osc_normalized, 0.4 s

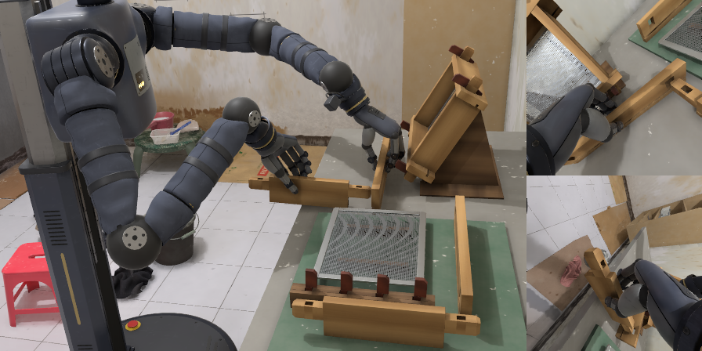R 449 -127 865, 49 -15 -86, 7 99 -13, 10, tips 16 33 124, 22 60 125, 4 57 125, -12 54 121, -28 55 109. L 646 -47 866, 0 0 -100, -94 33 0, 10, tips 15 -34 124, 20 -59 125, 4 -58 125, -12 -56 121, -28 -55 109. Camera 472 -1287 1413, -7 91 -41, 100 4 -8

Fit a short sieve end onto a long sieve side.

[0.020, 0.027, -0.011, 0.007, -0.039, 0.021, 1.00, 0.000, 0.000, 0.000, 0.000, 0.000, 0.000, 0.000, 0.000, 0.000, 0.000, 0.000, 0.000, 0.000, 0.000, 0.000, -0.002, -0.003, 0.003, 0.004, 0.022, -0.038, 1.00, 0.000, 0.000, 0.000, 0.004, -0.013, 0.009, 0.000, 0.000, 0.000, 0.000, 0.000, 0.000, 0.000, 0.000, 0.000]
